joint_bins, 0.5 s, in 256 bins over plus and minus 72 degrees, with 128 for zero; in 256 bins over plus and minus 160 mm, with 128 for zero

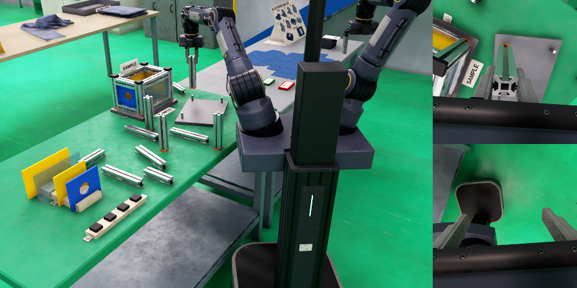R joints -14 -6 -12 106 -22 82 5, 334 -296 351, 0 0 -100, 0 -100 0, 110. L joints 2 55 -37 40 11 84 -36, 621 402 224, -1 0 -100, -22 -98 0, 30. Torso joints 595. Base. Camera -1400 380 888, 87 -4 -49, -5 -100 0

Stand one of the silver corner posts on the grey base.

128 128 128 128 128 128 128 255 129 130 129 124 129 129 128 46 128 128 128 128
